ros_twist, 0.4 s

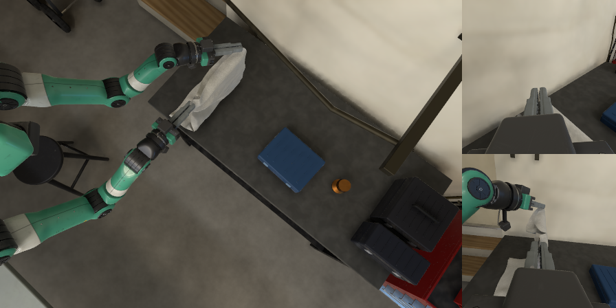R 468 184 293, 65 74 -19, 75 -66 0, 3. L 639 375 308, 94 21 -25, 22 -98 0, 3. Base. Camera 587 -144 1139, 0 19 -98, 100 -6 -1

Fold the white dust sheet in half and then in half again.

right_twist: {linear: {x: 0.097, y: -0.088, z: -0.164}, angular: {x: -0.26, y: 0.24, z: -0.01}}
right_gripper: {position: 0.000}
left_twist: {linear: {x: 0.100, y: -0.087, z: -0.163}, angular: {x: -0.10, y: 0.39, z: 0.00}}
left_gripper: {position: 0.000}
cmd_vel: {linear: {x: 0.000, y: 0.000}, angular: {z: 0.000}}
